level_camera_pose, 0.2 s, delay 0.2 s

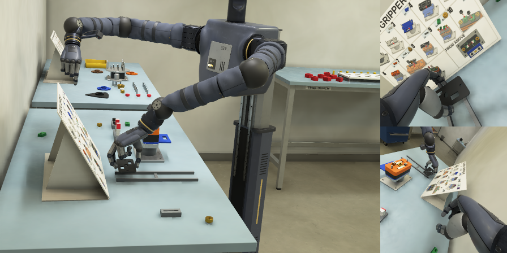R -408 402 2000, 0 100 0, 18 0 -98, 10, tips 16 29 125, 15 65 125, 7 44 74, -10 40 66, -21 39 60. L -168 592 1636, -2 100 0, 98 2 20, 52, tips 15 -10 125, 23 -76 125, 7 -76 125, -9 -40 57, -21 -39 52. Base. Camera 1490, 2 27 96, 100 -8 0
R398601750500600500518500402010t500500500i500500500m500500500r500500500l500500500 L458648659498600500598502520052t500500500i500500500m500500500r500500500l500500500 B500500500

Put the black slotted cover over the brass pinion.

R398601750500600500518500402011i500499499r500500499 L458624661499600500598502520037t500488499i499506499m500506499r499498499l500499499
